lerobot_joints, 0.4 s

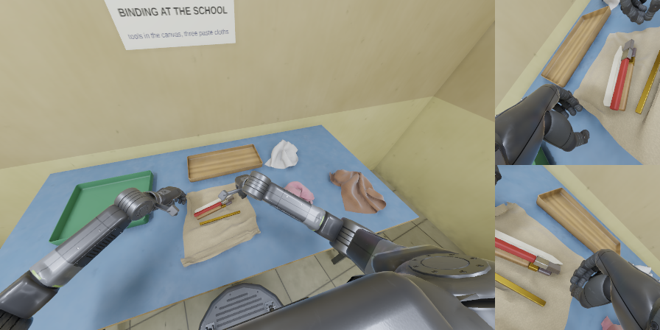R joints 25 25 -44 107 10 -80 44, 458 -110 59, 1 0 -100, 100 7 1, 0, tips 16 42 122, 21 55 124, 4 56 124, -13 58 122, -28 61 109. L joints 37 41 -56 101 40 -56 21, 478 149 52, 1 0 -100, -86 50 -1, 36, tips 15 -21 124, 21 -72 125, 4 -72 125, -13 -73 121, -28 -75 109. Torso joints 371. Base. Camera 70 -21 663, 66 -19 -73, -27 -96 0
{"right_j1.pos": 25.4, "right_j2.pos": 25.0, "right_j3.pos": -44.4, "right_j4.pos": 107.5, "right_j5.pos": 10.3, "right_j6.pos": -79.6, "right_j7.pos": 44.3, "right_grip.pos": 0, "right_thumb_x.pos": 15.9, "right_thumb_y.pos": 41.6, "right_thumb_z.pos": 122.2, "right_index_x.pos": 21.1, "right_index_y.pos": 54.6, "right_index_z.pos": 123.8, "right_middle_x.pos": 4.2, "right_middle_y.pos": 56.5, "right_middle_z.pos": 124.3, "right_ring_x.pos": -12.9, "right_ring_y.pos": 58.3, "right_ring_z.pos": 121.5, "right_little_x.pos": -27.6, "right_little_y.pos": 60.8, "right_little_z.pos": 109.4, "left_j1.pos": 37.2, "left_j2.pos": 40.9, "left_j3.pos": -55.6, "left_j4.pos": 100.8, "left_j5.pos": 39.6, "left_j6.pos": -56.0, "left_j7.pos": 20.7, "left_grip.pos": 37, "left_thumb_x.pos": 15.0, "left_thumb_y.pos": -21.4, "left_thumb_z.pos": 124.4, "left_index_x.pos": 21.0, "left_index_y.pos": -72.0, "left_index_z.pos": 125.3, "left_middle_x.pos": 4.2, "left_middle_y.pos": -71.9, "left_middle_z.pos": 125.5, "left_ring_x.pos": -12.9, "left_ring_y.pos": -72.7, "left_ring_z.pos": 121.0, "left_little_x.pos": -27.6, "left_little_y.pos": -74.8, "left_little_z.pos": 109.2, "t1.pos": 370.8, "forward.pos": 0.0, "left.pos": 0.0, "turn_left.pos": 0.0}

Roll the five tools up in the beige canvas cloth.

{"right_j1.pos": 31.9, "right_j2.pos": 20.1, "right_j3.pos": -45.9, "right_j4.pos": 98.9, "right_j5.pos": 12.7, "right_j6.pos": -79.1, "right_j7.pos": 41.7, "right_grip.pos": 9, "right_thumb_x.pos": 15.3, "right_thumb_y.pos": 34.8, "right_thumb_z.pos": 124.8, "right_index_x.pos": 21.2, "right_index_y.pos": 58.8, "right_index_z.pos": 125.3, "right_middle_x.pos": 4.2, "right_middle_y.pos": 58.8, "right_middle_z.pos": 125.1, "right_ring_x.pos": -12.9, "right_ring_y.pos": 57.6, "right_ring_z.pos": 121.6, "right_little_x.pos": -27.5, "right_little_y.pos": 60.7, "right_little_z.pos": 109.3, "left_j1.pos": 44.8, "left_j2.pos": 40.6, "left_j3.pos": -59.3, "left_j4.pos": 90.7, "left_j5.pos": 62.7, "left_j6.pos": -51.6, "left_j7.pos": -9.6, "left_grip.pos": 37, "left_thumb_x.pos": 15.1, "left_thumb_y.pos": -21.1, "left_thumb_z.pos": 124.5, "left_index_x.pos": 21.0, "left_index_y.pos": -71.7, "left_index_z.pos": 124.9, "left_middle_x.pos": 4.2, "left_middle_y.pos": -71.6, "left_middle_z.pos": 125.0, "left_ring_x.pos": -12.8, "left_ring_y.pos": -72.8, "left_ring_z.pos": 121.0, "left_little_x.pos": -27.5, "left_little_y.pos": -75.5, "left_little_z.pos": 109.1, "t1.pos": 370.6, "forward.pos": 0.0, "left.pos": 0.0, "turn_left.pos": 0.0}
